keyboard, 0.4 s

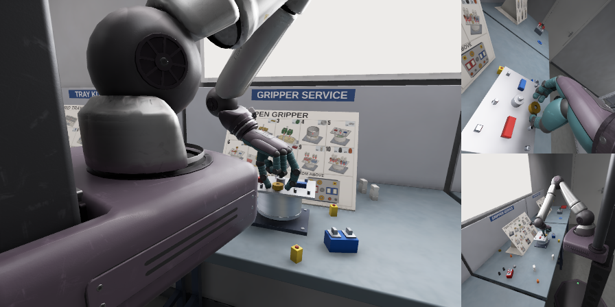R 114 198 541, 14 99 -7, 87 -16 -47, 33, tips 12 22 124, 24 70 125, 7 70 125, -10 40 64, -22 39 58. Base. Camera 311, 0 23 97, 100 -1 0

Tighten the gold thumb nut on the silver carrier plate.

> r2 s1 q44 x1 thumb 4 2 1 ring 0 0 2
